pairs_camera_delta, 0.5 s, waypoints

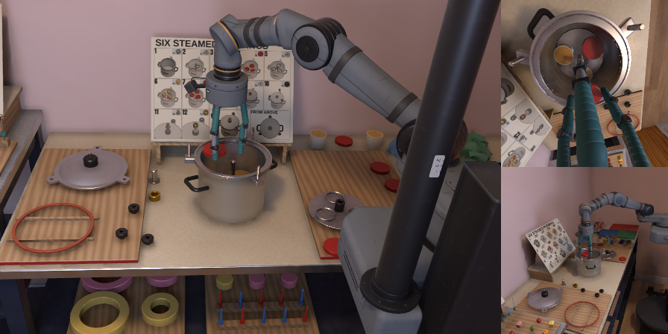R -68 -49 1347, -7 84 54, 53 49 -69, 70. Base. Camera 864, 7 -84 -54

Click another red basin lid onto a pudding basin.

position x=-3 y=+43 z=+25 rotation rx=-0.2 ry=-0.3 rz=-0.2 grip=-2 | base forward=+0 left=+0 turn_left=+0.0
